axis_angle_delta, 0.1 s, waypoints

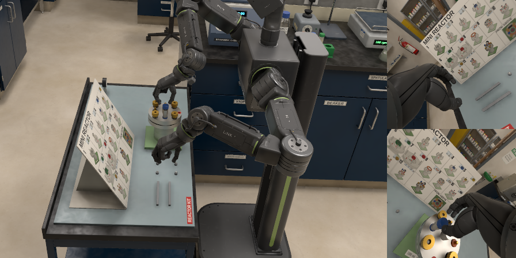R 417 38 220, 0 0 -100, 100 0 0, 26, tips 13 20 104, 20 59 105, 5 59 105, -8 34 55, -18 33 50. L 408 372 206, 0 0 -100, -100 0 0, 33, tips 12 -17 104, 20 -62 106, 5 -62 105, -8 -34 55, -18 -33 50. Base. Camera 452 1534 1146, -8 -82 -57, -100 4 8

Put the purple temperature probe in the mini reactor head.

right position: 6.9 -3.3 1.0; rotation: -0.42 0.25 0.87 0.8; thumb: 0.0 0.1 0.0; index: 0.0 0.0 0.0; middle: 0.0 0.0 0.0; ring: 0.0 0.0 0.0; little: 0.0 0.0 -0.1
left position: 0.0 0.0 0.0; rotation: 0.18 -0.05 -0.98 0.6; gripper: 3.2; thumb: 0.0 0.0 0.0; index: 0.0 0.0 0.0; middle: 0.1 0.1 0.0; little: 0.0 0.0 0.0
base: 0.0 0.0 0.0
